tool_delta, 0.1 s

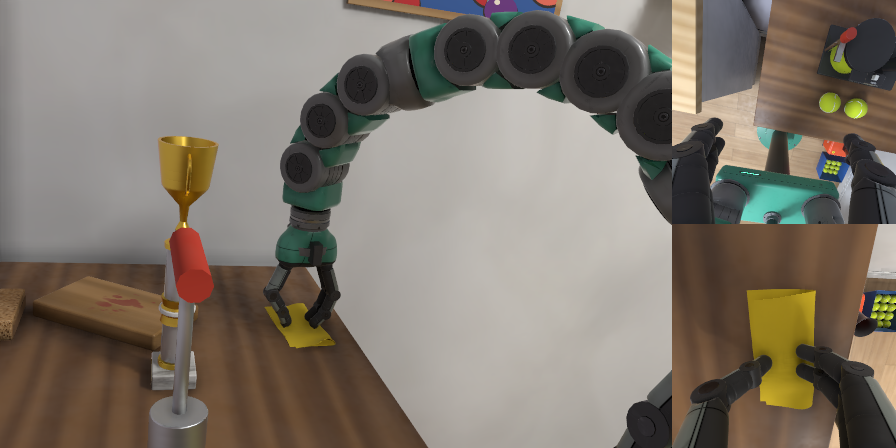R -3 408 891, 2 100 1, 92 -2 38, 25, tips 0 -22 145, 12 21 147, -12 20 146. L 175 137 147, 0 100 0, -44 0 90, 126, tips 0 75 145, 12 -74 147, -12 -74 147. Camera 426, 4 27 96, 99 -13 0

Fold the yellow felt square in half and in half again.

R500499501500500500503t500499500i500500500m500502500 L500500500
